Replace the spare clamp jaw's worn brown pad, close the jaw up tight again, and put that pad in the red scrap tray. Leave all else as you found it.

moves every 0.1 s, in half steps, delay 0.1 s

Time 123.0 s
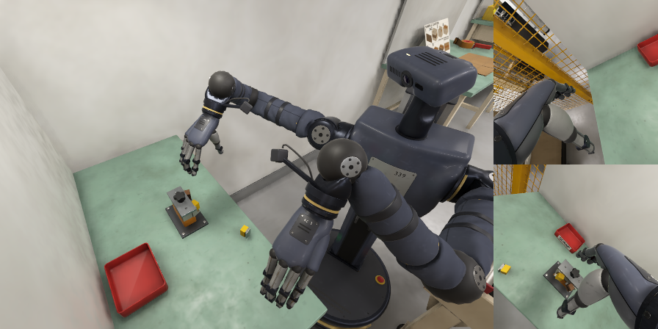C543 R469622387500600500436500423096t515488623i521606624m504606625r487607622l472604602e502616472 L517612302500600500563500577096t515512623i521394624m504394625r487393622l472396602e591614298

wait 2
Re495510496 Le500500497
R500502500e490518490 L500502500
Re487526485 Le504498495
Re486530481 Le502496493
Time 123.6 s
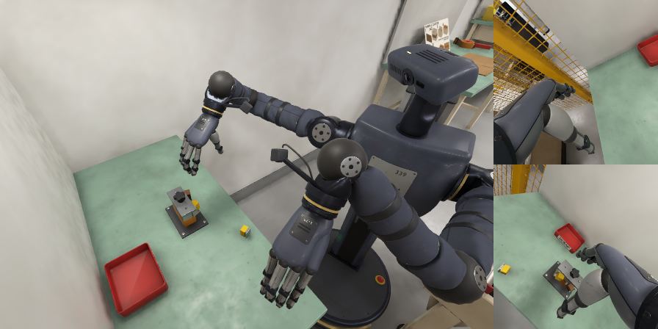C543 R469622387500600500436500423096t515488623i521606624m504606625r487607622l472604602e501618471 L516612302500600500563500577096t515512623i521394624m504394625r487393622l472396602e591614297

Re486532478 Le504494492
Re491530477 Le504492492
Re496524481 Le505492494
Re501516484 Le505490494
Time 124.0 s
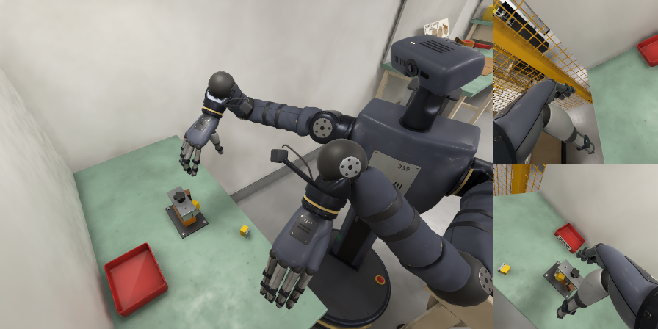C543 R469622387500600500436500423096t515488623i521606624m504606625r487607622l472604602e498624467 L516613302500600500563500577096t515512623i521394624m504394625r487393622l472396602e592612296

Re505512486 Le507490492
Re507508490 Le508488494
Re509504491 Le508490494
Re511502495 Le506490495
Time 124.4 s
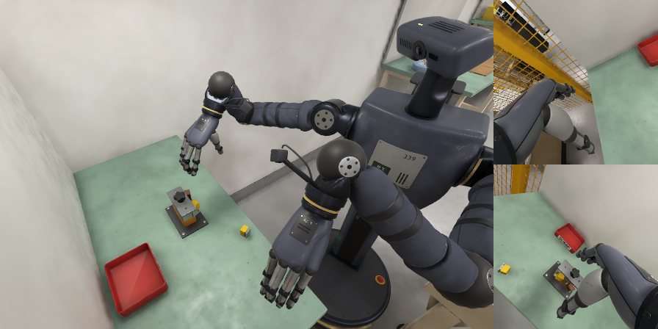C543 R469622387500600500436500423096t515488623i521606624m504606625r487607622l472604602e499627463 L516613302500600500563500577096t515512623i521394624m504394625r487393622l472396602e593610295

Re512498496 Le508488497
Re513496498 Le508488497
R502498499e513496498 L502498499e508490497
R502498499e510496497 Le506492498
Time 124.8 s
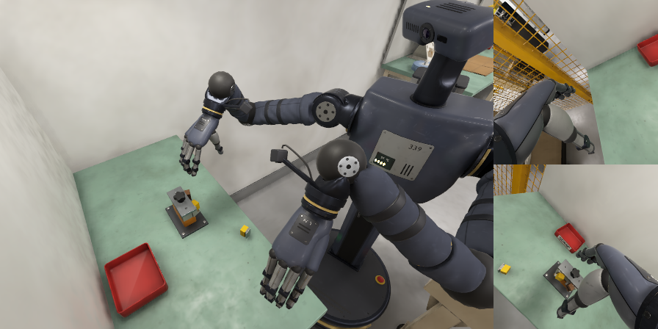C543 R469622387500600500436500423096t515488623i521606624m504606625r487607622l472604602e502627463 L516613302500600500563500577096t515512623i521394624m504394625r487393622l472396602e595608294

hold
Re506498501 L500500500e502494499
hold
hold
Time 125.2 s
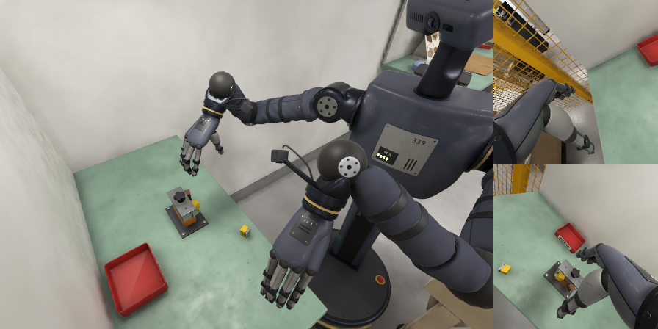C543 R469622387500600500436500423096t515488623i521606624m504606625r487607622l472604602e503627462 L517613302500600500563500577096t515512623i521394624m504394625r487393622l472396602e596606293

hold
hold
R500498500
B500500497
B500500491
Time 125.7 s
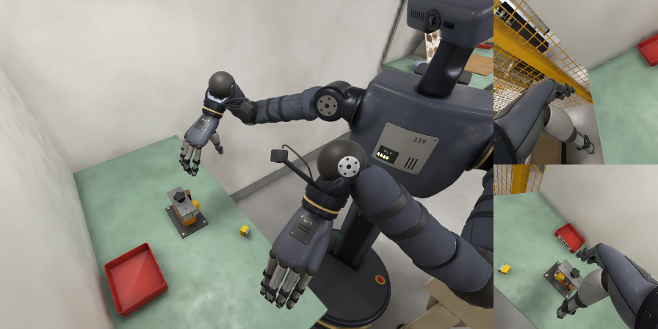C543 R469622387500600500436500423096t515488623i521606624m504606625r487607622l472604602e504627462 L517613302500600500563500577096t515512623i521394624m504394625r487393622l472396602e596606293

B500500483
B500500476
R500500503 L500498503 B500500470
B500500463
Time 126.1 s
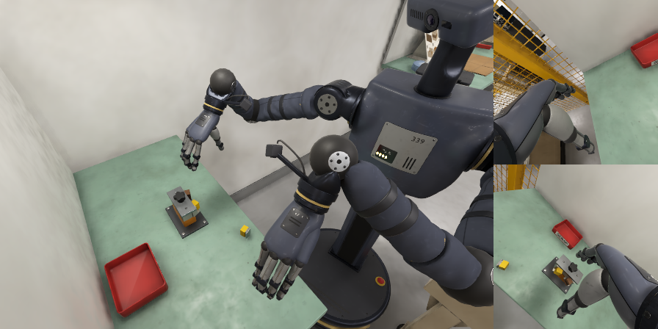C543 R469622393500600500433500426096t515488623i521606624m504606625r487607622l472604602e506626467 L512612307500600500567500575096t515512623i521394624m504394625r487393622l472396602e591606295

R501500502 L500500503 B500500457
R501498502 B500500452
B500500446
B500500441
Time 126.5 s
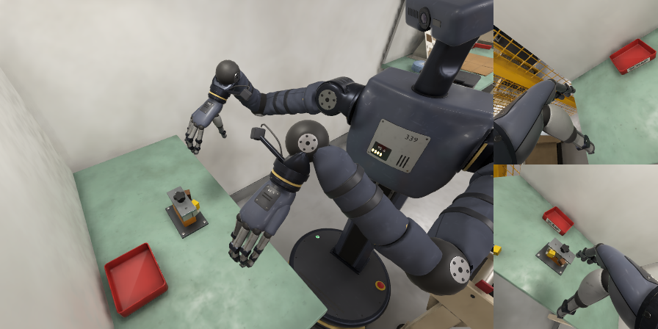C543 R469622412500600500424500435096t515488623i521606624m504606625r487607622l472604602e516627481 L502613321500600500575500566096t515512623i521394624m504394625r487393622l472396602e578606299

R500500503 B500500436
B500500432
R501500502 B500500427
L501498502 B500500424
